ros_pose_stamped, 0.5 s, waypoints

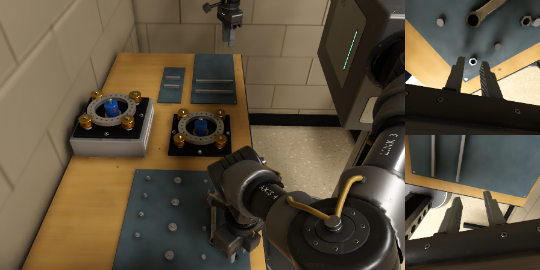R 410 -383 160, 0 1 -100, 50 -87 -1, 36. L 355 389 28, 0 0 -100, -69 -72 0, 26. Base. Camera 399 752 727, 7 -73 -68, -100 -10 0
right_pose: {position: {x: 0.4097, y: -0.3828, z: 0.1601}, orientation: {x: -0.966, y: -0.257, z: 0.000, w: 0.003}}
right_gripper: {position: 0.0355}
left_pose: {position: {x: 0.3553, y: 0.3893, z: 0.0280}, orientation: {x: -0.928, y: 0.372, z: -0.001, w: 0.001}}
left_gripper: {position: 0.0259}
base: {forward: 0.0000, left: 0.0000, turn_left: 0.000}

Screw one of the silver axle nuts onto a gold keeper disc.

right_pose: {position: {x: 0.4097, y: -0.3829, z: 0.1591}, orientation: {x: -0.966, y: -0.257, z: -0.001, w: 0.002}}
left_pose: {position: {x: 0.3546, y: 0.3887, z: 0.0152}, orientation: {x: -0.919, y: 0.395, z: -0.002, w: 0.001}}
base: {forward: 0.0000, left: 0.0000, turn_left: 0.001}
